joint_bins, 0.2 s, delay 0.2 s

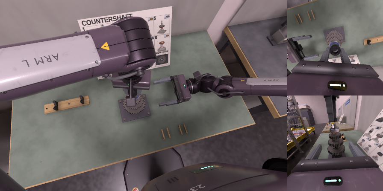R joints 74 61 -120 108 17 39 -121, 412 -43 1016, 6 99 -8, 100 -6 0, 90. L joints 122 25 -112 113 -71 23 158, 416 68 1094, 0 0 -100, 31 95 0, 34. Torso joints 804. Base. Camera 222 103 1577, 33 -13 -94, -26 -96 5

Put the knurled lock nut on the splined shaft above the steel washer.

128 128 128 128 128 128 128 210 126 127 127 127 129 126 128 1 128 128 128 128
